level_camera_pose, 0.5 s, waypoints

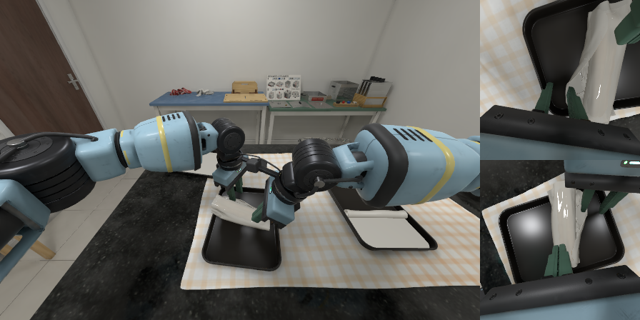R 44 353 253, -40 90 15, 21 -7 98, 1. L -13 379 356, 9 100 4, -54 8 -83, 28. Base. Head 0 35. Camera 398, 0 57 82, 100 0 0
R511588313460590515521493598001 L497595339509600504446508417028 B500500500 E500500

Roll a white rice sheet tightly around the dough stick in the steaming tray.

R511589311460591514521494598005 L497595339509600504446508416029
